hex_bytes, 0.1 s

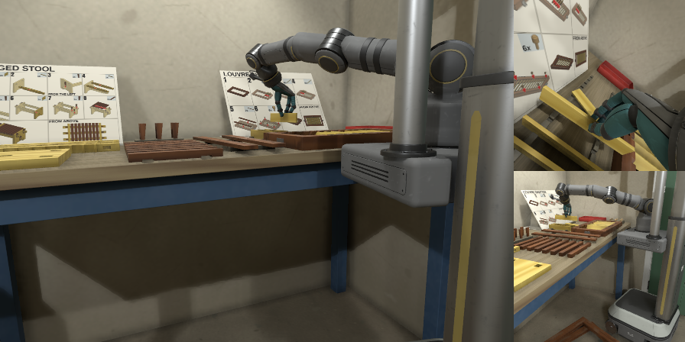R 96 1 1206, -4 99 16, 94 -2 35, 2, tips 12 32 104, 18 45 105, 4 47 105. Base. Camera 893, 0 17 99, 100 2 0

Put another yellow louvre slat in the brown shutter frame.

800800800800800800FFF800800800800800800800800800800800800
